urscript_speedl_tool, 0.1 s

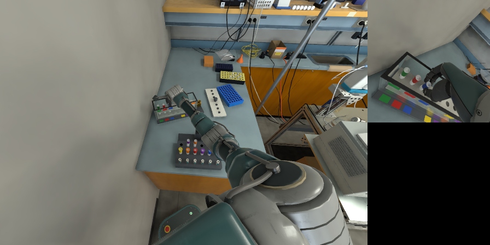R -97 646 624, -4 100 6, -30 -7 95, 11, tips 14 35 124, 24 62 125, 6 59 125, -10 43 56, -22 42 51. Base. Head -29 54. Camera 743, 0 81 59, 100 0 0

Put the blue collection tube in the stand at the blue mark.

speedl(in_tool([0.000, 0.000, 0.000, 0.00, 0.00, 0.00]), a=5)
rq_move(215)
set_thumb([0.000, 0.000, 0.000])
set_index([0.000, 0.000, 0.000])
set_middle([0.000, 0.014, 0.007])
set_ring([0.000, 0.000, 0.000])
set_little([0.000, 0.000, 0.000])
set_base([0.000, 0.000, 0.00])
set_head([0.00, 0.00])
